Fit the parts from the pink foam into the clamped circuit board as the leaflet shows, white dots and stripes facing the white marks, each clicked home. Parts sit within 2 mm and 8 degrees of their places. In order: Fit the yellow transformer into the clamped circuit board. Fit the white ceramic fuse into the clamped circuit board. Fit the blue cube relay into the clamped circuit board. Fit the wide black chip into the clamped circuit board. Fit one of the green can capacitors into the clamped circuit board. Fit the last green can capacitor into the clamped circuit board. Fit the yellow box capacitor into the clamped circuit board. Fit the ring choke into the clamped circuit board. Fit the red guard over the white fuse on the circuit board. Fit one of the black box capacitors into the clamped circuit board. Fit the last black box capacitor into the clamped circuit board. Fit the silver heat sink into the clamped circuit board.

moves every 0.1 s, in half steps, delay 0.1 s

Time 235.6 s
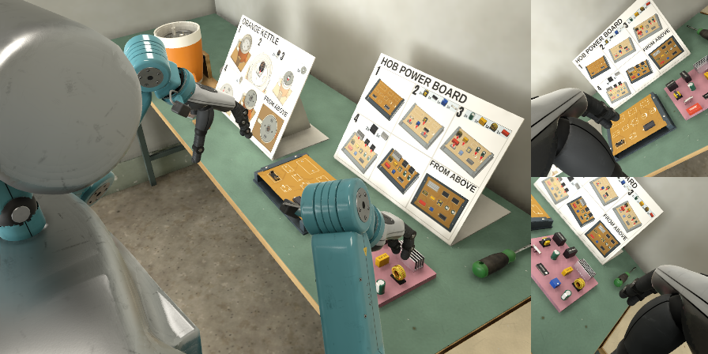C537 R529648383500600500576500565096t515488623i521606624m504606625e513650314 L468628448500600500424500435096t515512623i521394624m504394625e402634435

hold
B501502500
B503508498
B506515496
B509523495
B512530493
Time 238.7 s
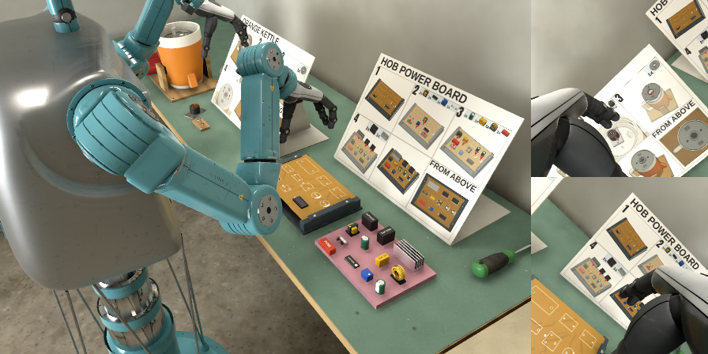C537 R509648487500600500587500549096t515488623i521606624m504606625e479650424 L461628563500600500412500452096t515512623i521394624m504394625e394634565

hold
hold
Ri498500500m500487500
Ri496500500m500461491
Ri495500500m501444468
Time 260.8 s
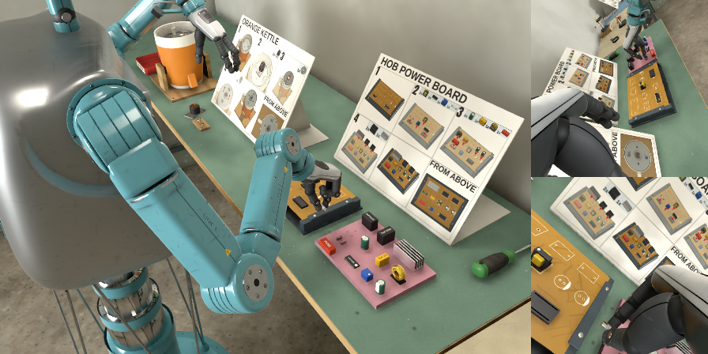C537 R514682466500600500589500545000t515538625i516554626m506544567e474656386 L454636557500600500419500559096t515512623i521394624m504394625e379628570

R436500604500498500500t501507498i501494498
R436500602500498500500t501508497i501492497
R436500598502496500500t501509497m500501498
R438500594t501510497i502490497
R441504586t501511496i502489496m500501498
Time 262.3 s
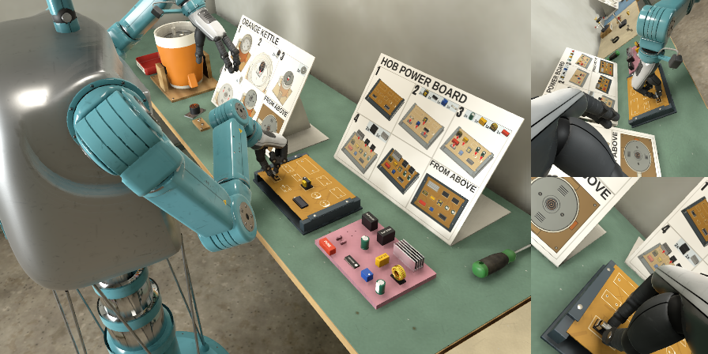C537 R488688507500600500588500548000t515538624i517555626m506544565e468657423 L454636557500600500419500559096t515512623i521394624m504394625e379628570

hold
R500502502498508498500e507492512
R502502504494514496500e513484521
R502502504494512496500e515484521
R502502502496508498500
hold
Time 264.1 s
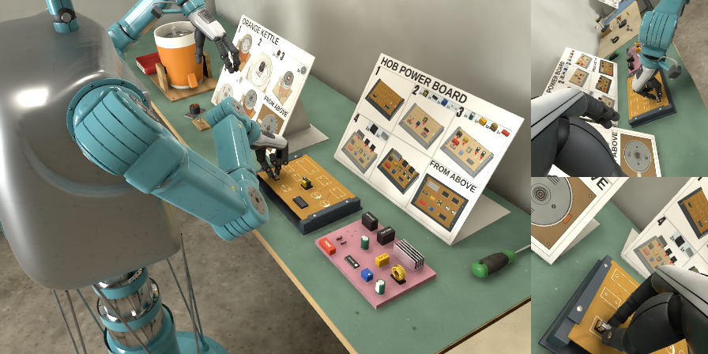C537 R489690507502600496592500539000t515538625i517555626m506544566e473652427 L454636557500600500419500559096t515512623i521394624m504394625e379628570

Rt502508498i501493498
Rt502506498i501495498
Ri501494498
Rt502508497i501492497
R500504500t501506498i500495498
R500506500
R500508500i500494498
R500510500t502508498i501493498
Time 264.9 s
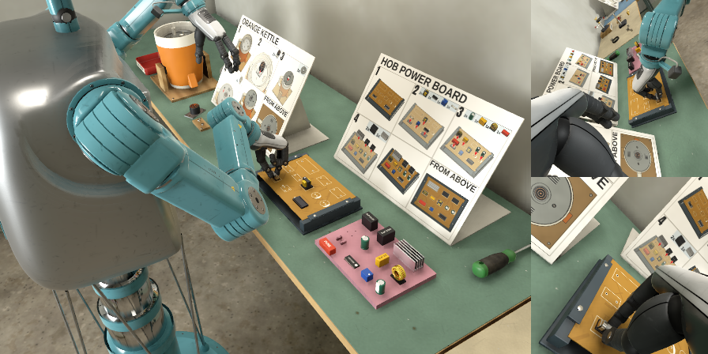C537 R489690507502600496592500539000t515538624i516554626m506544566e473652427 L454636557500600500419500559096t515512623i521394624m504394625e379628570

R500512498t502509498i501493498m500501499
R500514498t502510497i501492497m500501498
Rt502511497i501491497
Rt503512496i502490496m500500498
R500510498m500500498
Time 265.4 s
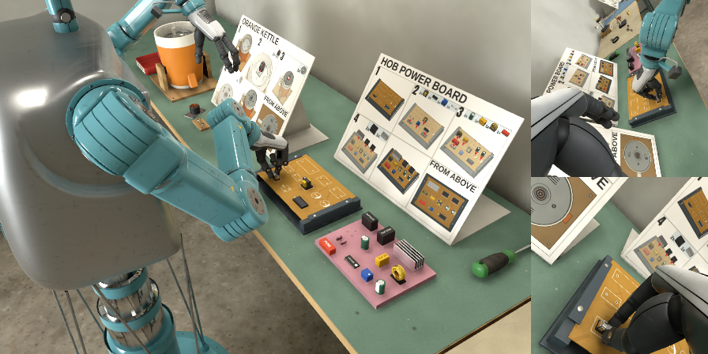C537 R489690507502600497592499539000t515538625i516554626m506545564e473653427 L454636557500600500419500559096t515512623i521394624m504394625e379628570

R500508498
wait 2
Rt501506498i501495498
Rt500499500i500499500
Ri500501500
Rt500498500i500502500
Rt500498500i499503500
Rt500497500i499504500
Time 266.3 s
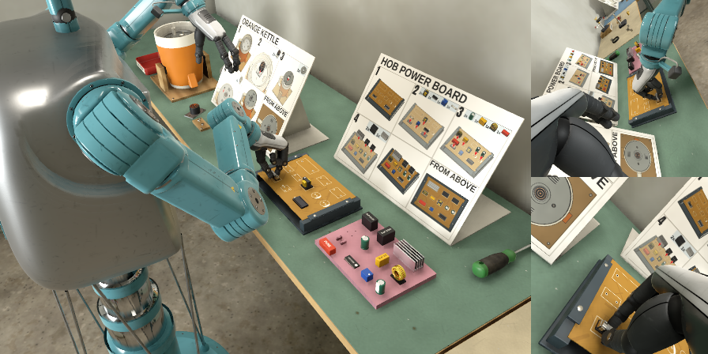C537 R489690507502600496592500539000t515536624i517555625m506545563e473653427 L454636557500600500419500559096t515512623i521394624m504394625e379628570

Rt500494500i499508500m500499504
Rt500493500i499509500
Rt500492501i498509501m500499508
Rt500493501i498507501
R500498500498500502500t500496501i499504501m500500507
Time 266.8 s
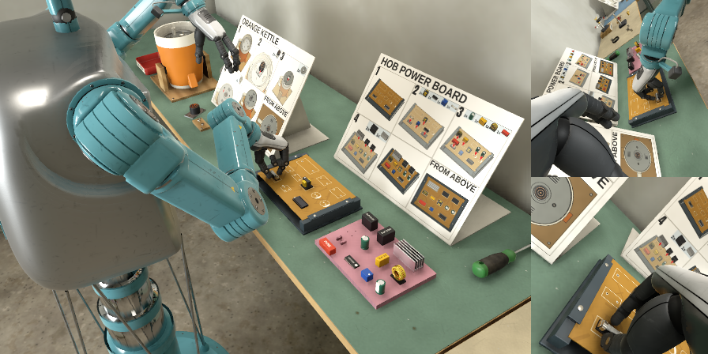C537 R489690507502600496592500539005t515532624i516561625m506543569e473653427 L454636557500600500419500559096t515512623i521394624m504394625e379628570

R500482500498500504500t500503500i500499500m500500503
R498474498499500508500t501512497i501490497m500500499
R492480495499500514500t502519494i503482494m500500497
R488492493499500516500t500498501i500502501m500500501
R486502493499500514500t500497502i499504502
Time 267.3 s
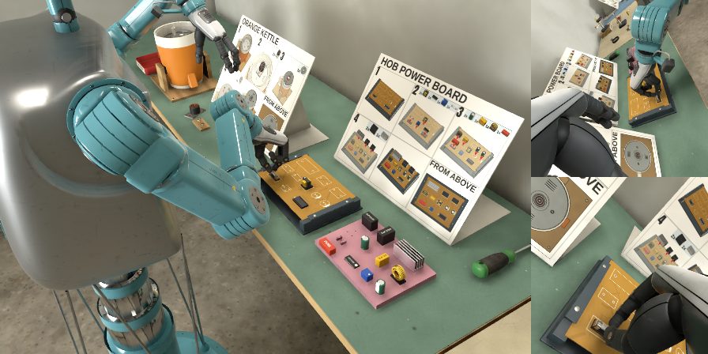C537 R487686506494600495592507539000t516542621i517553622m507543571e474652427 L454636557500600500419500559096t515512623i521394624m504394625e379628570

R490508495501502508500t499491503i498508503
R496514498500502504500i499504501
R500516500
R500518500i499505501
R500516500i499506502
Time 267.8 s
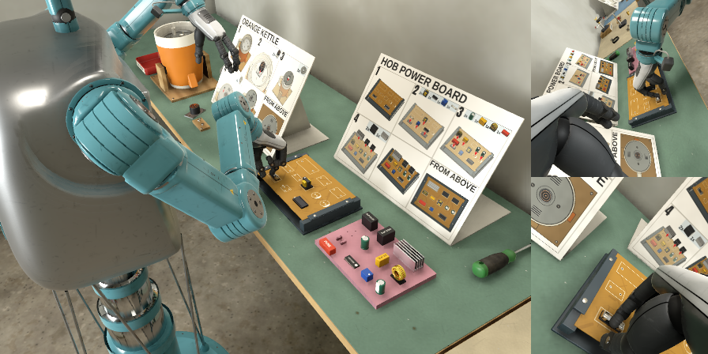C537 R485688506489599496592512538003t515532625i516557624m507543574e472653427 L454636557500600500419500559096t515512623i521394624m504394625e379628570

R502516498i498508503
Ri498510503
R502514498i498512503
R502508500i498514503
R502500500i498515503
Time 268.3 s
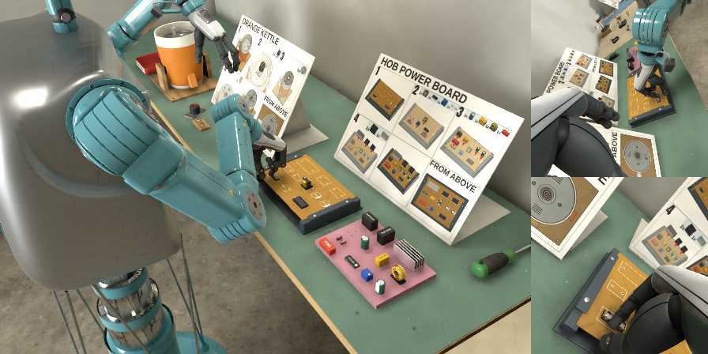C537 R485689506489599496592512539002t515532625i516555624m507543574e472653426 L454636557500600500419500559096t515512623i521394624m504394625e379628570

R504488500i498516503
R504476500i497516503
R504474500i498513502
R500476502i500499500
R500482500i501492499
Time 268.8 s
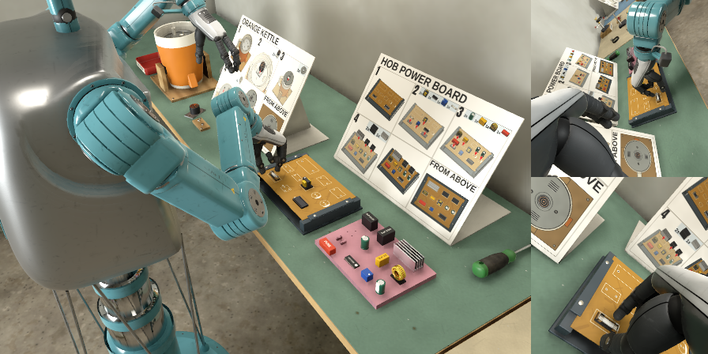C537 R485685505489599495592512538010t515532625i514572627m507543574e473653427 L455636557500600500419500559096t515512623i521394624m504394625e379628570

Ri501491498
hold
hold
hold
R502496496500494500500t500497500i500503500
R507494490500486500500t500496500i500504500
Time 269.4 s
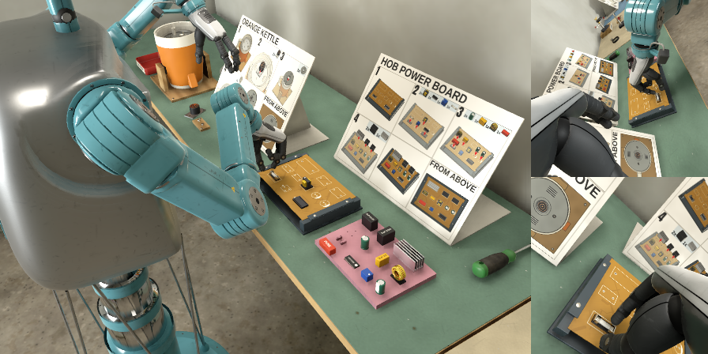C537 R485683505489599495592512538006t515532625i515562625m507543574e473652428 L454636557500600500419500559096t515512623i521394624m504394625e379628570

R515496479500474498500e530498464
R520500467500462498500e541498445
R525500452502448500500e547494423
R532500442502436500500e554488404
R542500431502422498500e561474388
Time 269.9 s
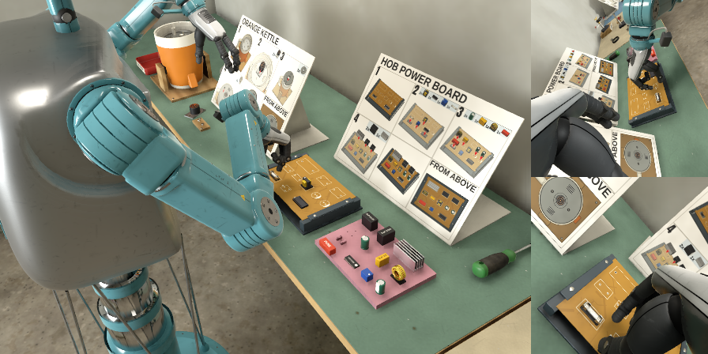C537 R489682498492599493577511563012t515528625i515566625m507543574e481652416 L454636557500600500419500559096t515512623i521394624m504394625e379628570

R547500421502410498500
R551500413504402500500
R552500410504398502500
R555500412504400502500
R555498414504402504500
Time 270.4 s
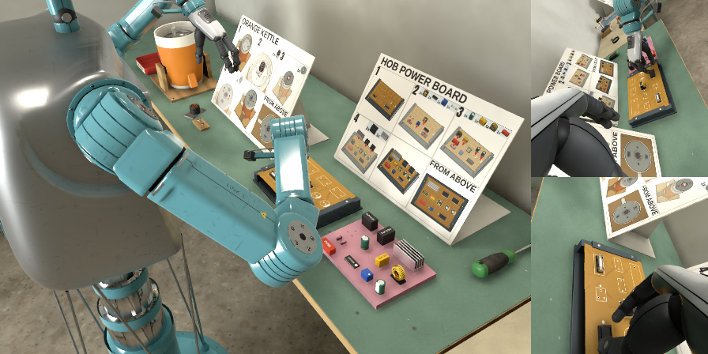C537 R501683477500600491507509599012t515528625i515566625m507543574e496640386 L454636557500600500419500559096t515512623i521394624m504394625e379628570

R553500414502402504500
R553500412502402504500
R554500410502400504500
R554500410502398504500
R552500410500396506500
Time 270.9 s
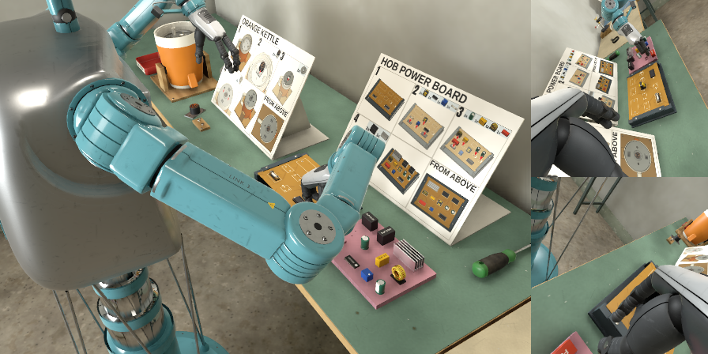C537 R515682455505600497427505568012t515528625i515566625m507543574e502628379 L454636557500600500419500559096t515512623i521394624m504394625e379628570

R552500410498398504500
R549498417498406504500
R543500427498414504500e524462527
R538502439496428502500e523454521
R535502448496440500500e519458515
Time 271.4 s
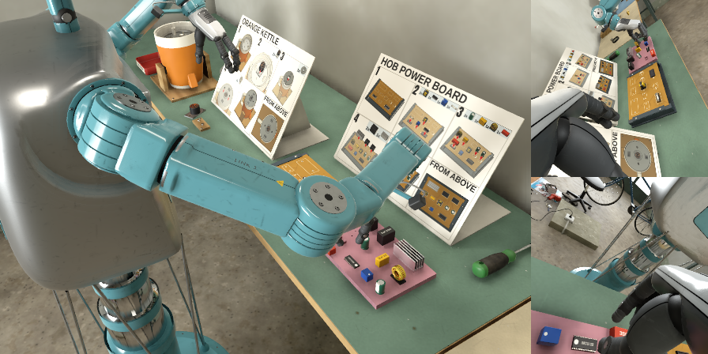C537 R528682433501600502401501488012t515528625i515566625m507543574e508621386 L454636557500600500419500559096t515512623i521394624m504394625e379628570

R524510462496456500500e511476511
R516522473498470500500
R509526485498482500500
R504524494
R500516498
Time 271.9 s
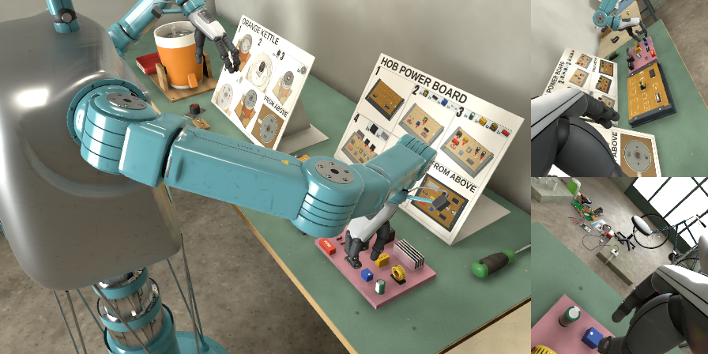C537 R534686424500600501412500453012t515528625i515566625m507543574e510616389 L454636557500600500419500559096t515512623i521394624m504394625e379628570

R500506500500500500500
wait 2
R500500500
R500502500
R502508500500502500500
R504514502
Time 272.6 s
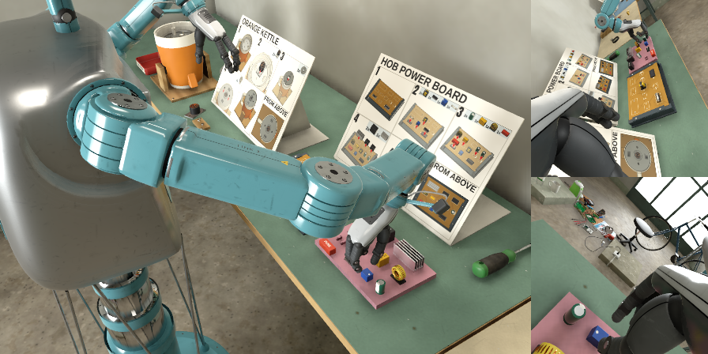C537 R534688423500600500412500452012t515528625i515566625m507543574e510617390 L454636557500600500419500559096t515512623i521394624m504394625e379628570

R504518502500502500500
R502520502
R500520500
R500516500
R500512500
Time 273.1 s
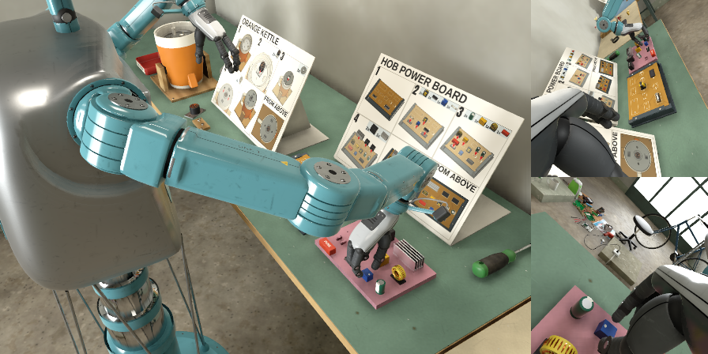C537 R534693424500600500412500453012t515528625i515566625m507543574e509619393 L454636557500600500419500559096t515512623i521394624m504394625e379628570

R500508500
hold
hold
Rt501504500i500499500
Rt500507500i500496500
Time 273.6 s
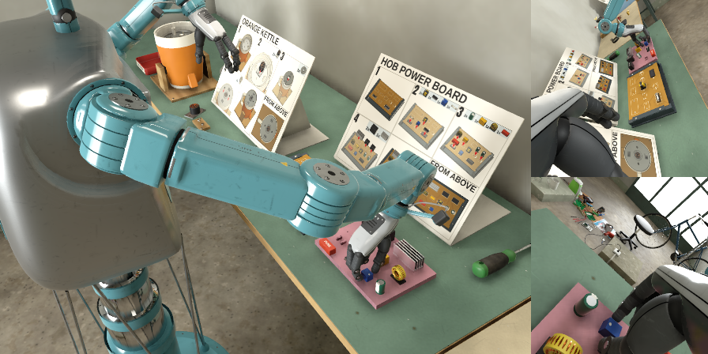C537 R534695424500600500412500453012t515528625i515566625m507543574e509620393 L454636557500600500419500559096t515512623i521394624m504394625e379628570

Ri500496500
Rt500506500i500495500
Rt500506500i500495500
Rt500504499i500496499
Rt501509497i501492497m500500498
Rt501513494i502487495m500500497
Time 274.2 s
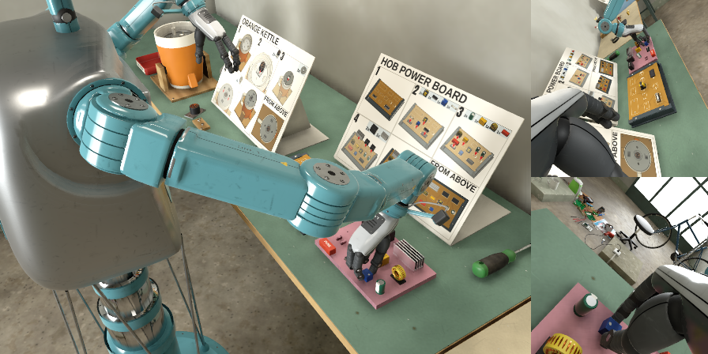C537 R534694424500600500412500453003t515535625i515562626m507543574e509620393 L454636557500600500419500559096t515512623i521394624m504394625e379628570

Rt501513495i502488496m500500497
Rt501514495i502487496m500500497
Rm500500497
Rm500500497
hold
Rm500500497
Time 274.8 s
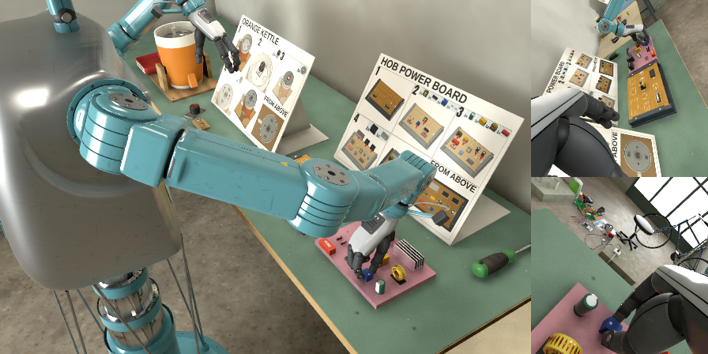C537 R534694424500600500412500453002t515535624i515561625m507544568e509620393 L454636557500600500419500559096t515512623i521394624m504394625e379628570

R500496500
R500484500
R502462502500502500500m500500497
R500438504500506500500
R497432508500510500500
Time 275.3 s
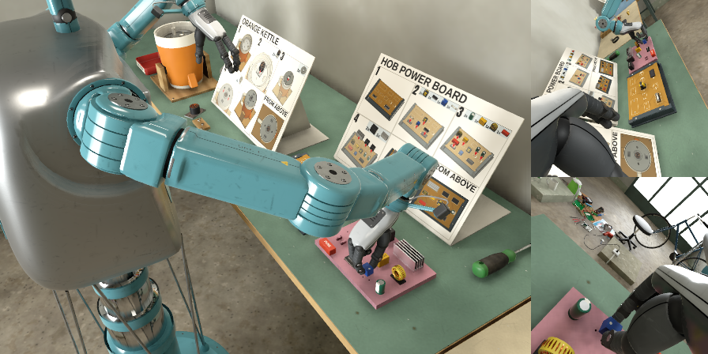C537 R534689424500600500411500454002t515535624i515561625m507544564e510619392 L454636557500600500419500559096t515512623i521394624m504394625e379628570

R491452515500520500500m500501499
R485478523500530500500
R480494531500542502500e500500496
R477498542500552502500
R471498550500564500500
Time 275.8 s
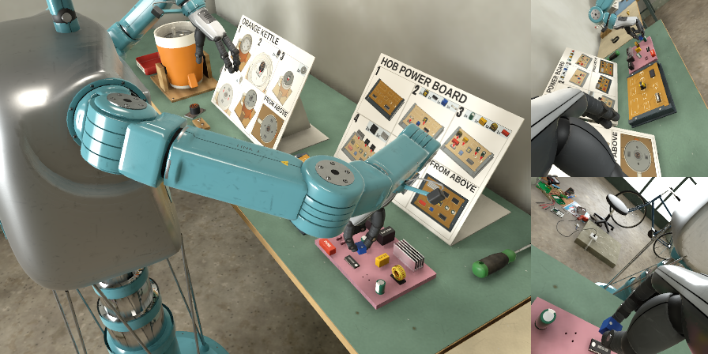C537 R531680430500600500402500479002t515535624i515561625m507545563e510615388 L454636557500600500419500559096t515512623i521394624m504394625e379628570

R466500558500574500500
R462500565500582500500
R460500569502588500500
R460500569502592500500e485508453
R460498569502592500500e485502455
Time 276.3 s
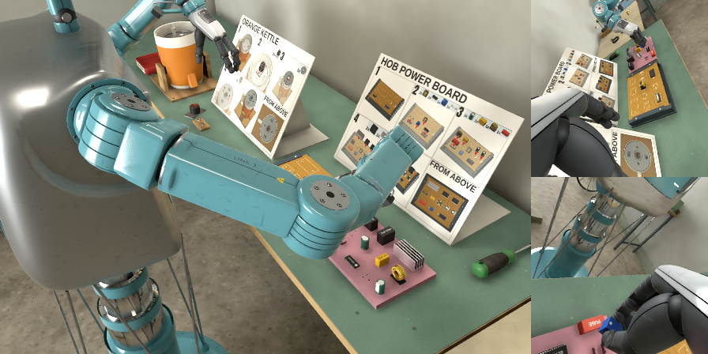C537 R522680446501600499413501549002t515536624i515561625m507545563e508619382 L454636557500600500419500559096t515512623i521394624m504394625e379628570

R460500571502592500500
R460500571502590500500
R462502567502584500500
R464500564504580500500e490522499
R462500565504580498500e479552513
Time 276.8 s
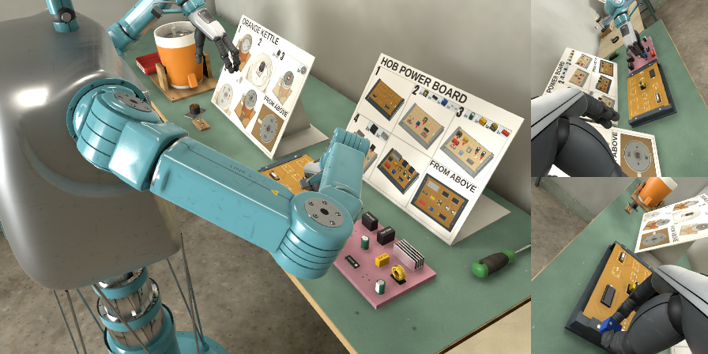C537 R512680464500600498474502597002t515536624i515561625m507545563e504620374 L454636557500600500419500559096t515512623i521394624m504394625e379628570

R462500567502582498500e470574532
R464500568502584498500e467578556
R464498570502586498500
R464498566502584498500
R468496560502578496500
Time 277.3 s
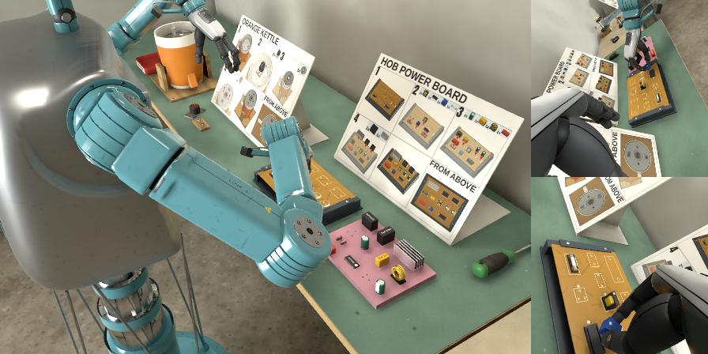C537 R502680481499600499547501588002t515536624i515561625m507545563e498637385 L454636557500600500419500559096t515512623i521394624m504394625e379628570

R471498552500566496500
R475500544500554498500
R482502533500542498500
R487506523498532498500
R491516515498520498500
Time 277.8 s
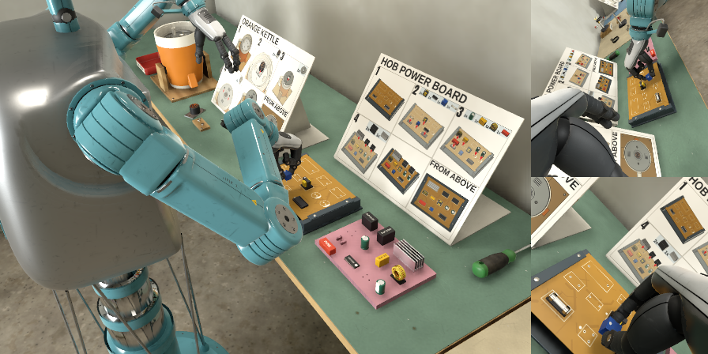C537 R496680493499600500584500554002t515536624i515561625m507545563e488649407 L454636557500600500419500559096t515512623i521394624m504394625e379628570

R495526508
R498530502500502498500
R500526500t502513496e498502494
R500516500
hold
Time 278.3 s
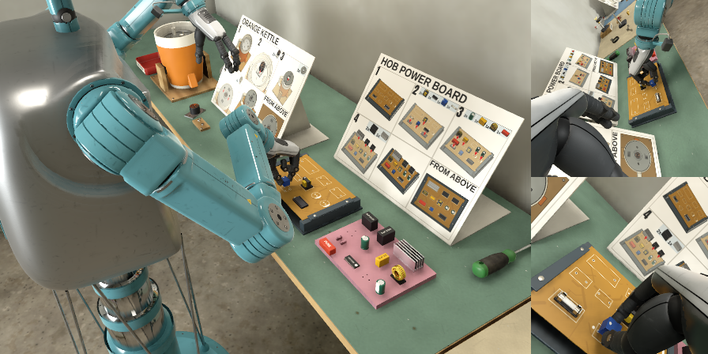C537 R495687494500600499588500548002t515536624i515561625m507545563e484651411 L454636557500600500419500559096t515512623i521394624m504394625e379628570

hold
hold
R500502498504502498500
R500504496506504494500
R500506496
R500504498
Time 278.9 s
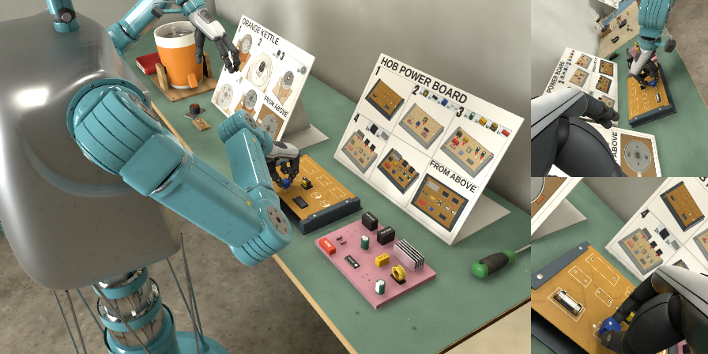C537 R495688494503600502588496546002t515536624i515561625m507545563e483651410 L454636557500600500419500559096t515512623i521394624m504394625e379628570

R500504500
R500504500
hold
hold
R500504500
hold
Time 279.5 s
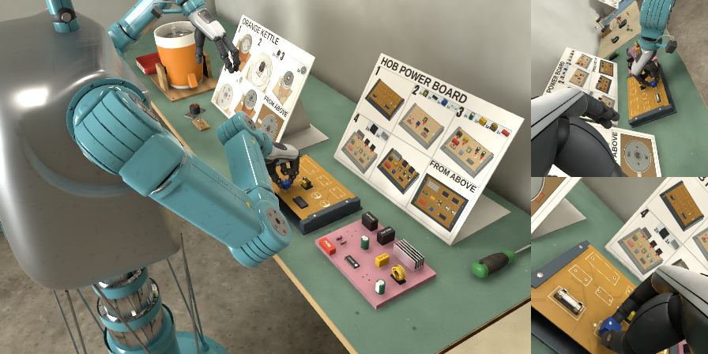C537 R495688494503600502588496546002t515536624i515561625m507545563e483652409 L454636557500600500419500559096t515512623i521394624m504394625e379628570

R500504500
R500504500
R500506500
hold
hold
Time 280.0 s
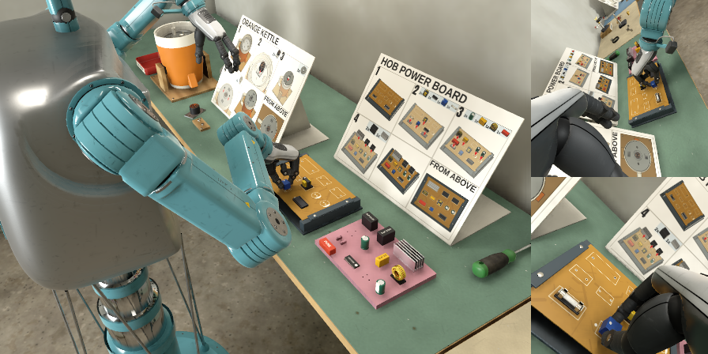C537 R495689494503600502588496546002t515536624i515561625m507545563e483652409 L454636557500600500419500559096t515512623i521394624m504394625e379628570

R500506498502498500500t502515495i503484494
R500508498t502521492i504478491
R500510498t502522492i504477491
R500512498502500500500
R500514498i504477491
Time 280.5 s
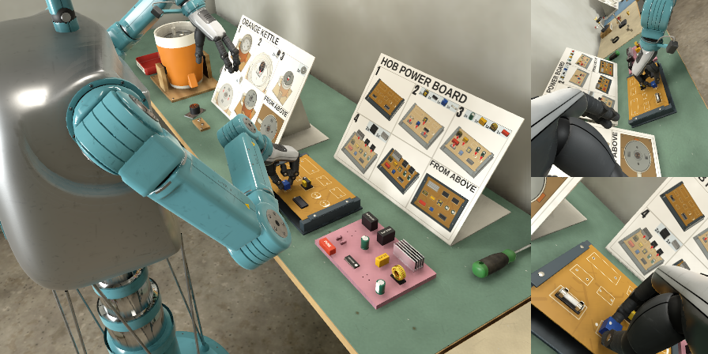C537 R495689494504600504588495547002t515536624i516560625m507545563e483652408 L454636557500600500419500559096t515512623i521394624m504394625e379628570

R500516498
R500514500
R500514500
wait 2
R500508498
R500504500
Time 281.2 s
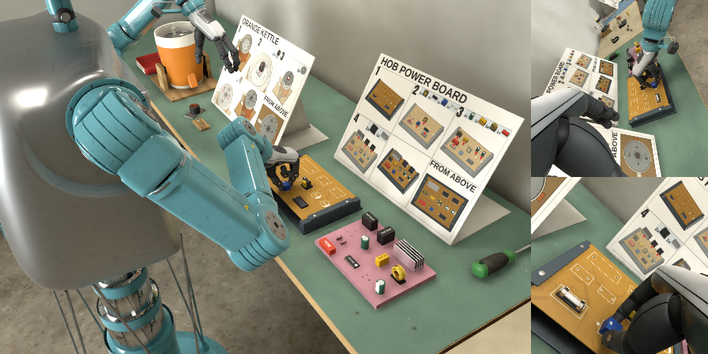C537 R495690494504600505588494547002t515536624i516560625m507545563e482652408 L454636557500600500419500559096t515512623i521394624m504394625e379628570

R500500500
R500498500
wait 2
Rt502512496i502488496
Rt500501500i500499500
Rt500499500i500501500
Rt500499500i500501500
Rt500498500i500502500
Rt500498500i500502500
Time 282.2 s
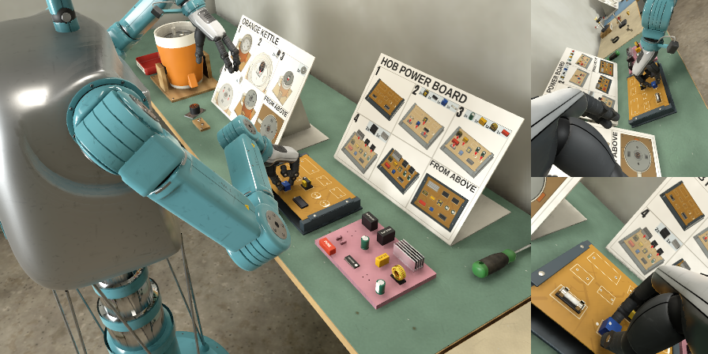C537 R495689494504600504588495547006t515533625i515563626m507545563e483652408 L454636557500600500419500559096t515512623i521394624m504394625e379628570

Rt500496499i500503499
Rt500496500i500502500m500500502
Ri499500500m500499506
Rm500498507
Ri500499500m499499506
Rm499500505
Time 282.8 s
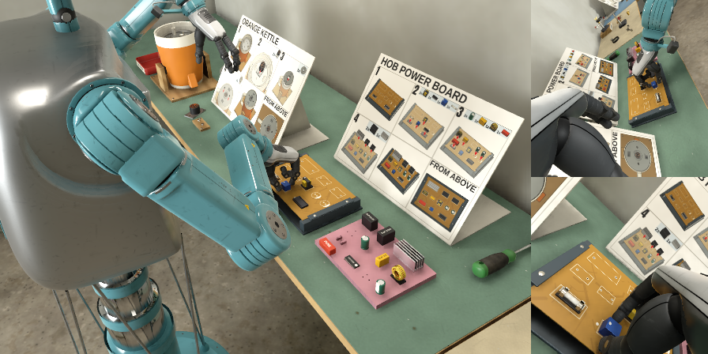C537 R495689494504600504588495547010t515529625i515565626m507543568e483652408 L454636557500600500419500559096t515512623i521394624m504394625e379628570

Rm499501503
Rm500500502
Rm500500502
hold
R500492500
R500484500
